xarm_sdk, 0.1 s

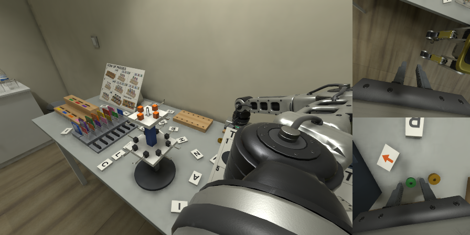R 119 -660 794, 0 0 -100, 100 -3 0, 44. L 341 124 1076, 1 -17 -98, -100 -5 0, 26. Base. Head -58 33. Camera 87 -76 1269, 44 -71 -54, -85 -53 0
right.set_servo_cartesian([119.2, -660.5, 793.7, -179.8, -0.2, 88.5])
right.set_gripper_position(339)
left.set_servo_cartesian([341.0, 123.8, 1076.0, 179.9, -10.0, -87.3])
left.set_gripper_position(200)
base.move(0.0, 0.0, 0.0)
head.move(-58.0, 32.8)

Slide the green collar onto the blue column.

right.set_servo_cartesian([119.0, -661.0, 792.7, -179.9, -0.2, 88.4])
left.set_servo_cartesian([340.9, 123.9, 1075.8, 179.9, -10.0, -87.3])
base.move(0.1, 0.0, 0.0)
